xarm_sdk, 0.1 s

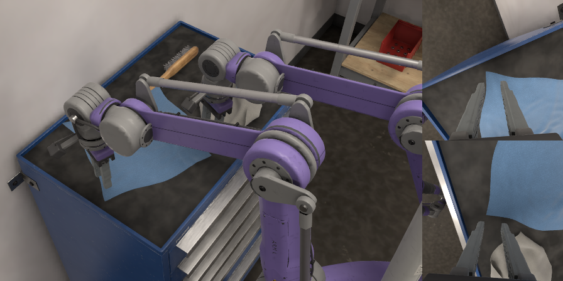R 401 250 1033, 1 6 -100, 89 45 4, 30. L 313 513 1031, 2 2 -100, 89 45 3, 28. Camera -391 416 1974, 63 -13 -77, -18 -98 2
right.set_servo_cartesian([401.4, 249.6, 1032.9, 177.8, -2.4, 117.1])
right.set_gripper_position(319)
left.set_servo_cartesian([312.5, 513.1, 1031.4, 178.2, -0.6, 116.8])
left.set_gripper_position(300)

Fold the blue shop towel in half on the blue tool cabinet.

right.set_servo_cartesian([398.2, 258.4, 1022.8, 178.0, -2.9, 114.1])
right.set_gripper_position(351)
left.set_servo_cartesian([310.6, 517.1, 1023.4, 177.8, -0.8, 113.8])
